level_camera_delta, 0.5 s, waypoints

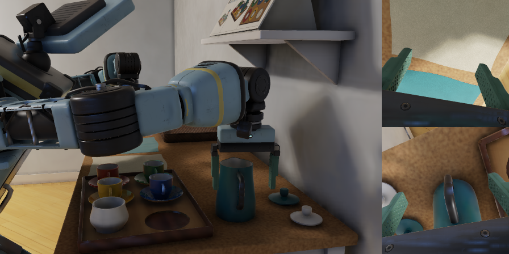R 112 272 748, 0 100 0, -100 0 -5, 109. L -210 245 1256, 0 100 0, -98 0 -20, 86. Base. Camera 378, 0 20 98, 100 0 0

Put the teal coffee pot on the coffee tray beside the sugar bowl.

R494503575500500500500 L500500500 B500500500
